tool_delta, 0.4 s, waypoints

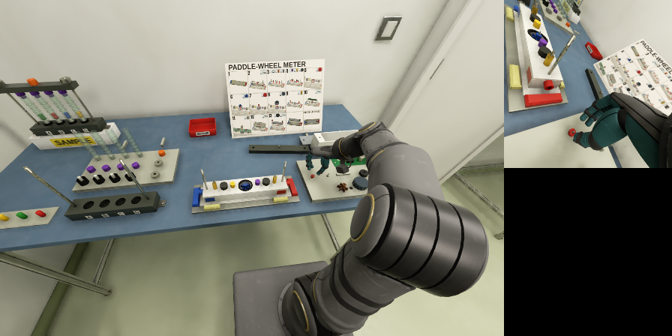R 212 465 427, 0 100 0, -62 0 78, 20, tips 13 23 105, 20 55 106, 5 56 105. Base. Head -7 47. Camera 530, 0 73 68, 100 0 0

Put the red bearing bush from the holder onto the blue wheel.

R500500512500500500501t500500500i500500500m500501500 B500500500
